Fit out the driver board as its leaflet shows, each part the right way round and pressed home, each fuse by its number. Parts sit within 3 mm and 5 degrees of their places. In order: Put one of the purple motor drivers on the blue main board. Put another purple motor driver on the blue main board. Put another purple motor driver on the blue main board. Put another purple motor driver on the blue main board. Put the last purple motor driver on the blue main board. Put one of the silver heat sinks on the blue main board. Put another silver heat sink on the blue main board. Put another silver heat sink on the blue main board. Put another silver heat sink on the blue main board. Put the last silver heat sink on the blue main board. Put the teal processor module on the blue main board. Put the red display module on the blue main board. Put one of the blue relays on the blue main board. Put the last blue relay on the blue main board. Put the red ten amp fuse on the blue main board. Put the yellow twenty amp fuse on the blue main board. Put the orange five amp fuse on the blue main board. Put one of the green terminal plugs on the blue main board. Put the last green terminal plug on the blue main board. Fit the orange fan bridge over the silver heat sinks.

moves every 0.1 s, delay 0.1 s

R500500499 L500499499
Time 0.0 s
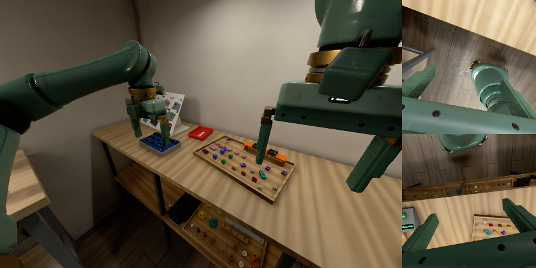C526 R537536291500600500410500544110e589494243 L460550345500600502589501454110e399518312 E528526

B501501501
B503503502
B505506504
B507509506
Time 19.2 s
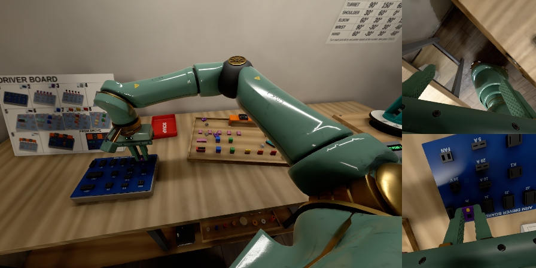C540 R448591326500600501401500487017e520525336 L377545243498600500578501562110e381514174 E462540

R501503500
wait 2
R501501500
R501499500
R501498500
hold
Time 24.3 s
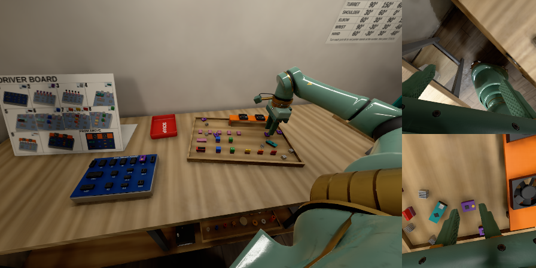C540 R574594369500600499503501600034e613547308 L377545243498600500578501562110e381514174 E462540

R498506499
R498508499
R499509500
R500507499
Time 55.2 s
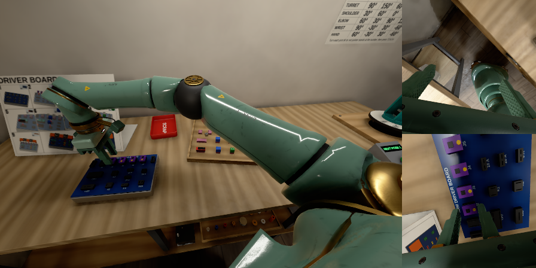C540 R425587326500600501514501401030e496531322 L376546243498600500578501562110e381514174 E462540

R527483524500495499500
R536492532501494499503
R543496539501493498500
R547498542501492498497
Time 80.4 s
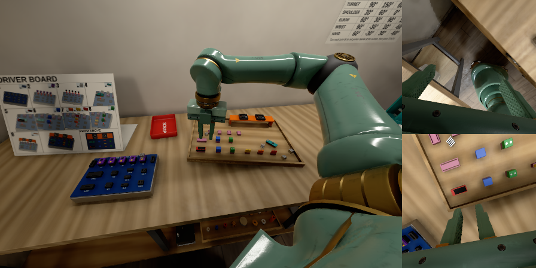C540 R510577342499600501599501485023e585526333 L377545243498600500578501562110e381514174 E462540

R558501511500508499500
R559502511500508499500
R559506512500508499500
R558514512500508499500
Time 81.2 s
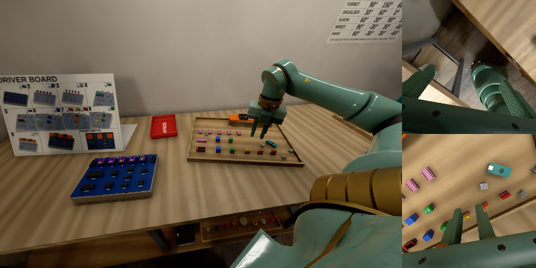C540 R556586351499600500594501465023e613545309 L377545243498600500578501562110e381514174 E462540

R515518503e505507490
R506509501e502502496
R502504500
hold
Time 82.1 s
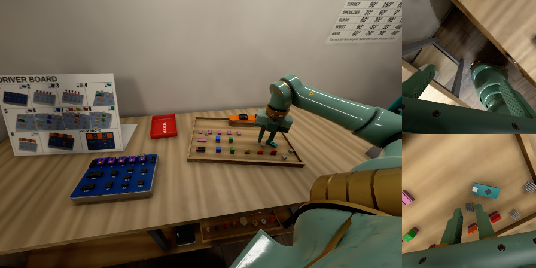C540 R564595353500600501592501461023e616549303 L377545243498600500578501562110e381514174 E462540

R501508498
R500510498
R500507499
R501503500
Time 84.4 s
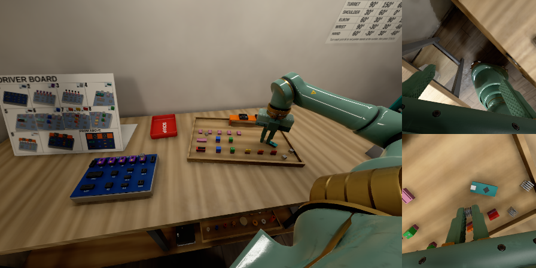C540 R564593352500600500592501461012e616549303 L377545243498600500578501562110e381514174 E462540

R498488500
R493478498500499500500
R485470496500498500500
R471473494500497500500
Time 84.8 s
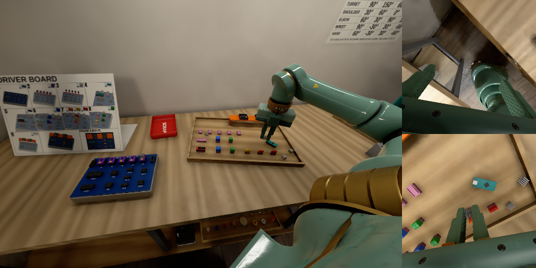C540 R562586351499600501593501462012e616547305 L377545243498600500578501562110e381514174 E462540

R457482492499495500500
R448491490499493500500
R443497488500493500500
R440499487500493501500e464471533 Le500500500
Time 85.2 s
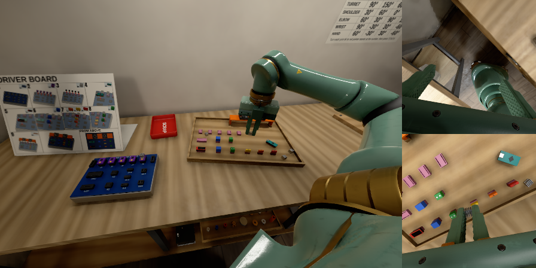C540 R542579348501600500595499470012e608539316 L377545243498600500578501562110e381514174 E462540

R438499487500492501500
R438498487500492501500
R438500487499493502500
R437500487500493502500
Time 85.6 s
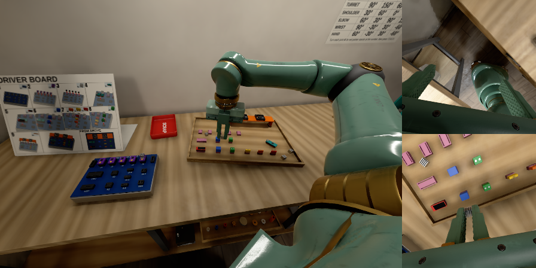C540 R515579342501600500598499481012e588527331 L377545243498600500578501562110e381514174 E462540

R437500488500492502500e441486519
R437501488500492501500e439488513
R438501488500493501500
R438500488500493501500
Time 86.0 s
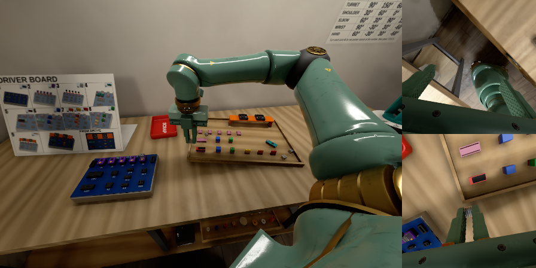C540 R487579337501600500600499493012e562521339 L377545243498600500578501562110e381514174 E462540

R438500489500492502500
R437500489500492502500
R437501489500493501500
R443507490501493501500
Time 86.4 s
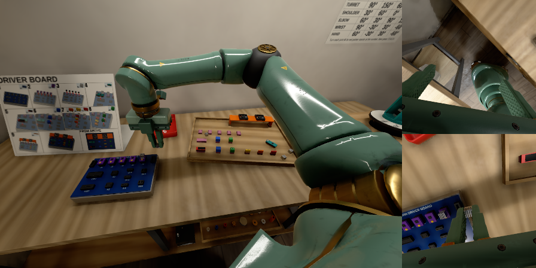C540 R460580332501600499600499504012e535520339 L377546243498600500578501562110e381514174 E462540

R452512491501494502500
R467515494500496502500
R480515497500498501500
R491511499501499501500
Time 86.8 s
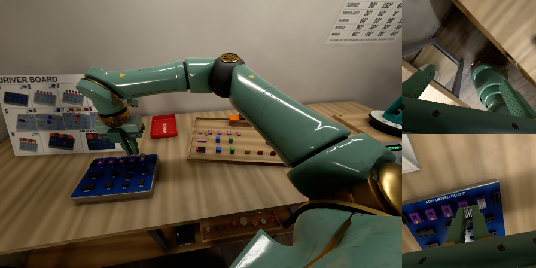C540 R442585329500600499599500512012e514523333 L377546243498600500578501562110e381514174 E462540

R497506500
hold
hold
hold
R500501500
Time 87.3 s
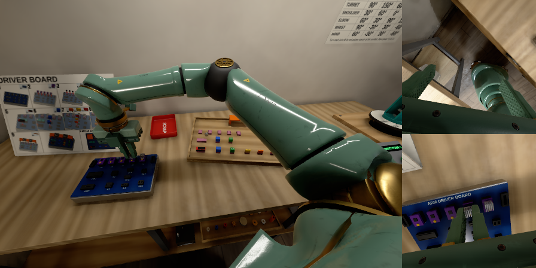C540 R440588328499600500599501512012e512525332 L377545243498600500578501562110e381514174 E462540

R500502501
R501503500
R501504500
R500504500
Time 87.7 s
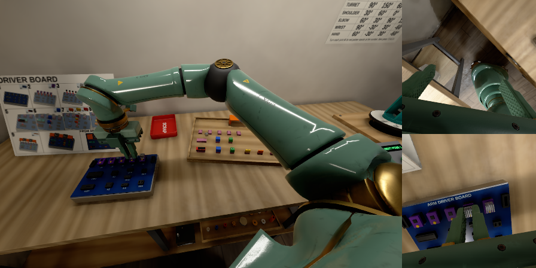C540 R440588329499600500599500512012e512526332 L377546243498600500578501562110e381514174 E462540

R500505500
hold
hold
R501503501
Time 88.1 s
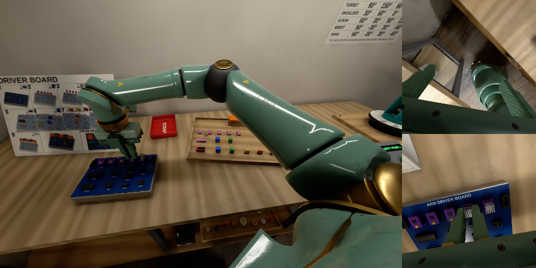C540 R440589329499600500599501512012e512526333 L376546243498600500578501562110e381514175 E462540

R501501501
R501500501
hold
hold
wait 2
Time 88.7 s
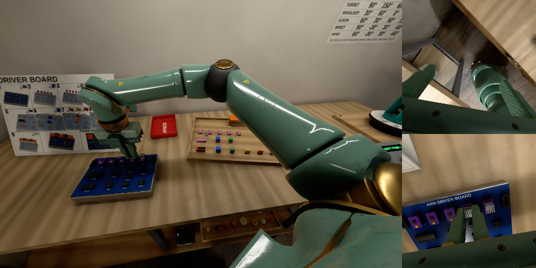C540 R440589329499600500599501512012e512526333 L377546243498600500578501562110e381514174 E462540

R500500501500500500514
R500500501500500500507
hold
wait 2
R501500499
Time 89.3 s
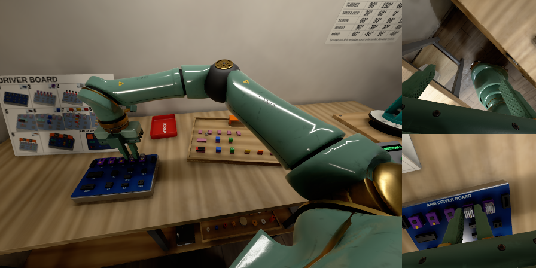C540 R440589329499600500599501512019e512526332 L377546243498600500578501562110e381514174 E462540

R501498499
R501494500
R504487500
R511480500
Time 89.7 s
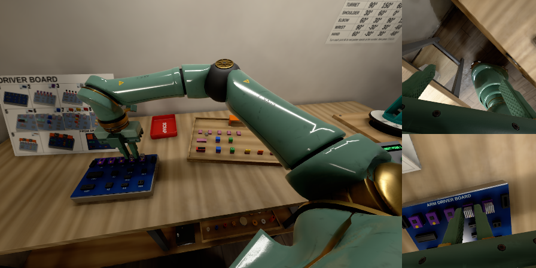C540 R440588329499600500599501512019e512525332 L377546243498600500578501562110e381514174 E462540

R522480501500499500500
R537488502
R549495503500498499504
R557498504
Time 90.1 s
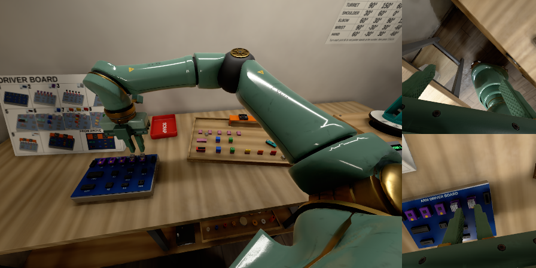C540 R450581329499600500599501513019e522521336 L377546243498600500578501562110e381514174 E462540

R562499503500498499500
R564499503
R563499503499498499500
R563500504499498499500
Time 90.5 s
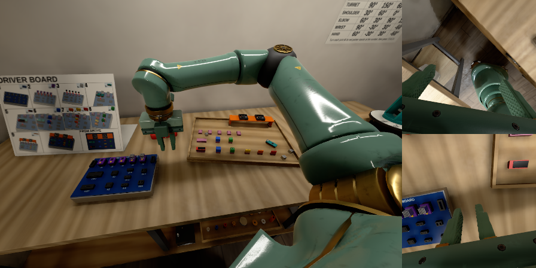C540 R476580331499600501599501516023e547520340 L376546243498600500578501562110e381514174 E462540

R564501504499498499500
R564500503500498499500
R564500503500498499500
R564500503500498499500
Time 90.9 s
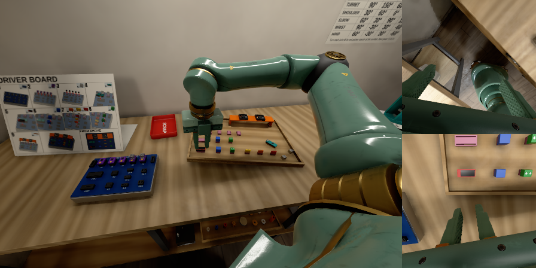C540 R503580333499600500598501519023e576523336 L376546243498600500578501562110e381514174 E462540

R564500503500498499500
R564501503500498498500
R563502503499498498500
R563501503499498499500
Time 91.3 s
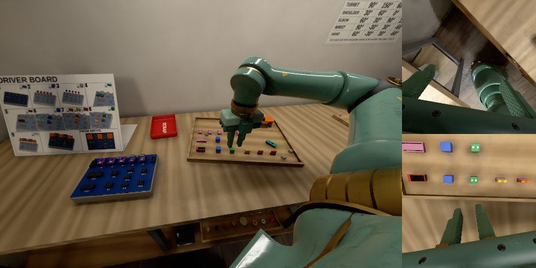C540 R530580334499600501597501522023e602534322 L376545243498600500578501562110e381514174 E462540

R563504503500498499500e533538452
R563509503500498498500e530527449
R560516503500498498500e526510448
R554523503500498498500e520504451
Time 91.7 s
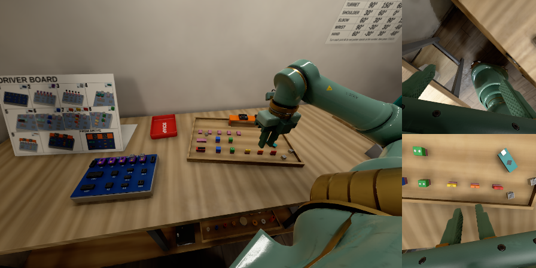C540 R558582336498600500597502526023e618550300 L377545243498600500578501562110e381514174 E462540

R542525502e513505462
R529522502e507505475
R517516501e504504486
R507509501e502502495
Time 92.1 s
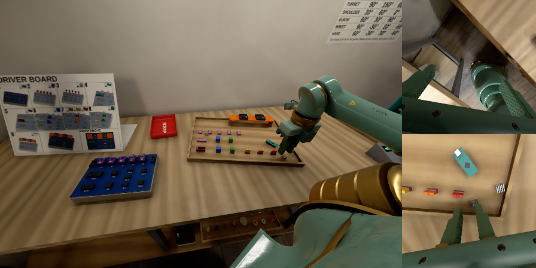C540 R576592337499600500596501527023e624552283 L377545243498600500578501562110e381514174 E462540

Re499502499
R500501500
hold
hold
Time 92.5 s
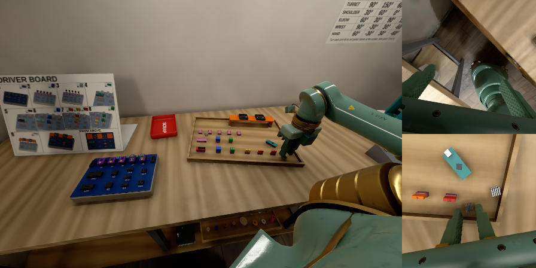C540 R578595337500600500596500527023e624553282 L377545243498600500578501562110e381514174 E462540

hold
R501502499500498500500
R501505498
R500508499500498500500
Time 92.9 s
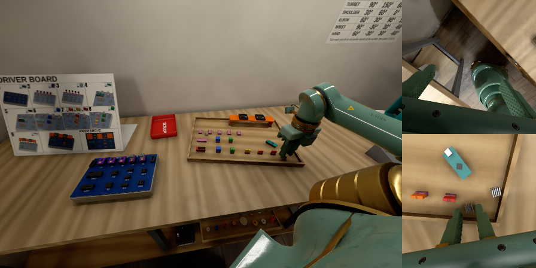C540 R578596337500600500596500529023e624553282 L377545243498600500578501562110e381514174 E462540

R500509500
R500507500
hold
R501501499
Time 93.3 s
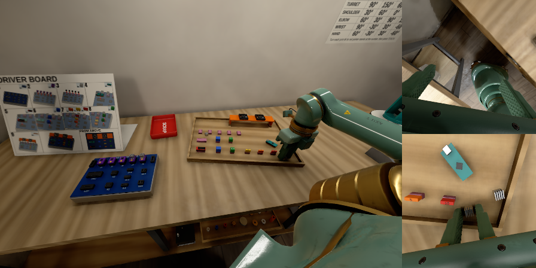C540 R578599337500600500595500530023e624554281 L377545243498600500578501562110e381514174 E462540

R501500499500500500477
hold
hold
hold
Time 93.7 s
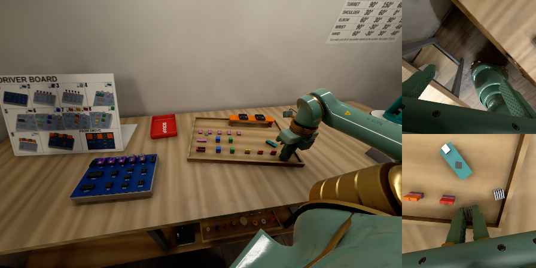C540 R578599336500600500595500530012e624554281 L377545243498600500578501562110e381514174 E462540

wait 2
R500497500
R500494500
R500490500
R500487500
R500488500
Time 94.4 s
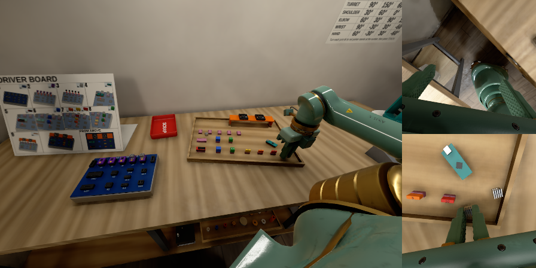C540 R578597336500600500595500530012e624553281 L377545243498600500578501562110e381514174 E462540

R500492500
hold
hold
hold
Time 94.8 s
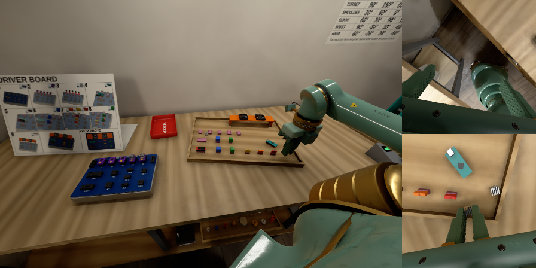C540 R578593337500600500595500530012e624551282 L377545243498600500578501562110e381514174 E462540

hold
R500494499
R499488499
R493478498e500496507
R486470498e496489517
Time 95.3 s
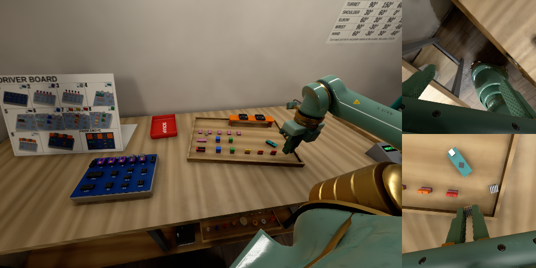C540 R577589336500600500595500530012e624550282 L377545243498600500578501562110e381514174 E462540

R472473498500501500500e493485527
R458481497
R448491497500502500500
R443497497
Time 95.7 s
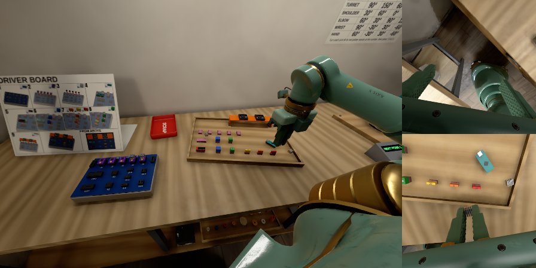C540 R563580336500600500596500529012e621546294 L376546243498600500578501562110e381514174 E462540

R440499497500502501500
R440499497
R439500496500502501500
R440500495500503501500
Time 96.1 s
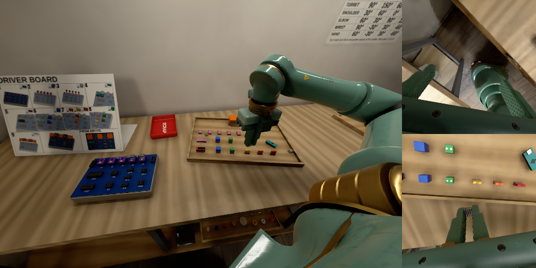C540 R537579334501600500597499526012e608539316 L377546243498600500578501562110e381514174 E462540

R440500496
R439500497500502502500e446483533
R439500497500502502500
R439499497500502502500
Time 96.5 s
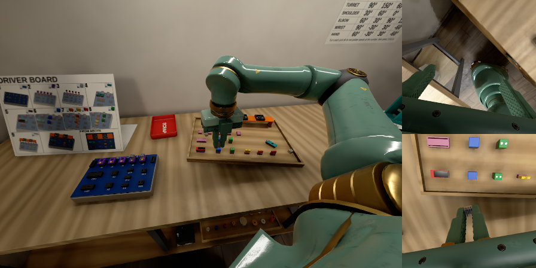C540 R510580333501600500597499523012e585531333 L376546243498600500578501562110e381514174 E462540

R439500496500502501500
R440500496500502501500
R439501496500502501500
R440501496500503501500
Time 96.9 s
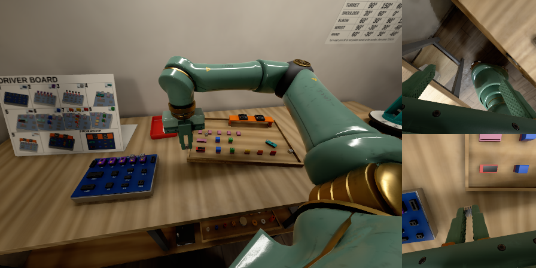C540 R484580331501600499598499520012e558527341 L376546243498600500578501562110e381514174 E462540

R440500496
R439500497501502502500
R439501497501502502500
R441502497501502501500
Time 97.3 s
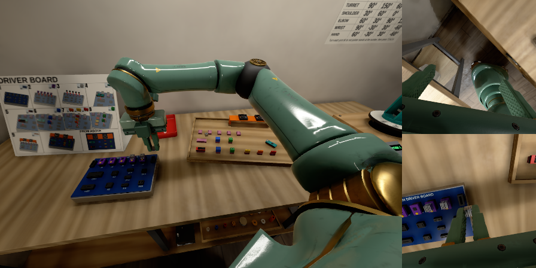C540 R457580329500600499599500516012e531527340 L376546243498600500578501562110e381514174 E462540

R446506497501502501500
R453511497
R466515498501501502500
R480516499
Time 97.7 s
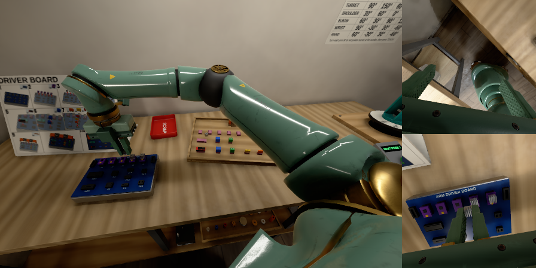C540 R435583327501600499599500514012e509528331 L376546243498600500578501562110e381514174 E462540

R491511501
R497506501
hold
R501500501
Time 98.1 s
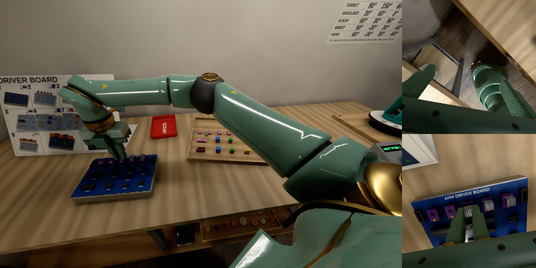C540 R431588327499600500599501514012e504532328 L376546243498600500578501562110e381514174 E462540

hold
hold
hold
R500501501
R500503501
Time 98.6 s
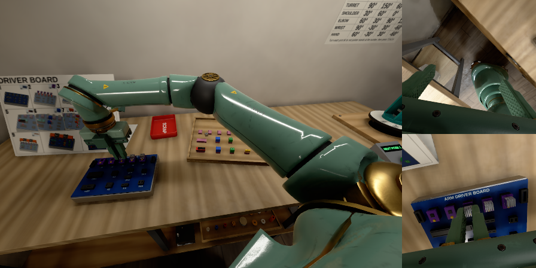C540 R432588328499600500599501514012e504532328 L376546243498600500578501562110e381514174 E462540

R501505500
R501504500
R501504500
hold
hold
